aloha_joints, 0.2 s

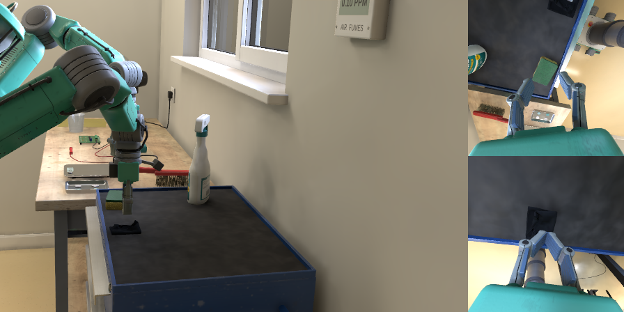R joints 125 -3 57 92 -51 -64 75, 441 26 1021, 0 -6 -100, -3 -100 6, 1. L joints 148 25 43 108 -43 -67 -11, 445 192 1139, 0 0 -100, -89 -46 0, 46. Torso joints 342. Base. Camera 300 -1352 1506, 28 93 -23, 96 -28 6
[2.575, 0.434, 0.744, 1.889, -0.751, -1.173, -0.198, 0.40, 2.185, -0.045, 0.989, 1.611, -0.898, -1.110, 1.317, 0.01, 0.342, 0.000, 0.000, 0.000]

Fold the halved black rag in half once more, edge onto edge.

[2.576, 0.437, 0.743, 1.890, -0.751, -1.174, -0.199, 0.40, 2.207, 0.027, 0.989, 1.678, -0.906, -1.067, 1.331, 0.00, 0.341, 0.000, 0.000, 0.000]
